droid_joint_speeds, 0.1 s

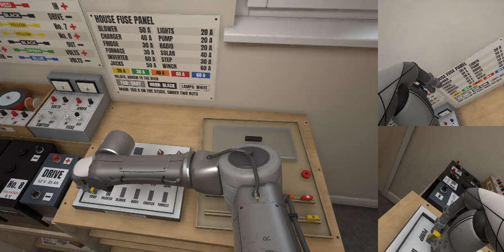R joints 64 21 -84 87 73 -34 -10, 565 143 51, -1 8 -100, 5 100 8, 2, tips 17 42 134, 26 60 135, 7 59 135, -11 46 60. L joints 98 41 -48 93 69 -105 65, 688 70 619, 0 0 -100, -100 0 0, 104, tips 9 10 133, 25 -112 135, 7 -113 135, -11 -113 131. Torso joints 835. Base. Camera 257 -187 711, 65 4 -76, 2 -100 -3

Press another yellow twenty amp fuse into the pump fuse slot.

[0.02, 0.03, 0.02, 0.08, -0.04, -0.03, 0.07, 1.00, 0.000, -0.012, 0.011, 0.005, 0.011, 0.000, 0.000, 0.000, 0.000, 0.000, 0.000, 0.000, 0.00, 0.01, 0.01, 0.02, 0.00, -0.01, 0.02, 0.00, 0.000, 0.000, 0.000, 0.000, 0.000, 0.000, 0.000, 0.000, 0.000, 0.000, 0.000, 0.000, 0.001, 0.000, 0.000, 0.00]
